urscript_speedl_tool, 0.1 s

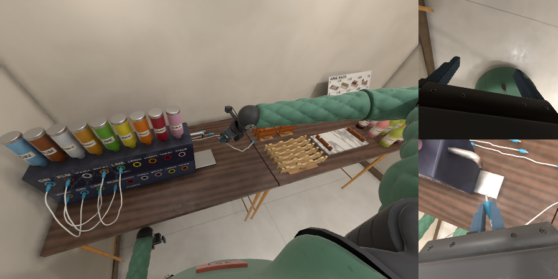R 65 543 522, -39 87 32, 68 4 73, 12. L -343 1182 217, 0 100 0, 96 0 28, 110. Base. Camera 1611, 0 72 69, 100 0 0

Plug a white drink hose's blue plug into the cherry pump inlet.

speedl(in_tool([-0.016, -0.160, 0.076, 0.25, -0.01, -0.34]), a=5) # right
rq_move(255) # right
speedl(in_tool([0.000, 0.000, 0.000, 0.00, 0.00, 0.00]), a=5) # left
rq_move(0) # left
set_base([0.000, 0.000, 0.00])
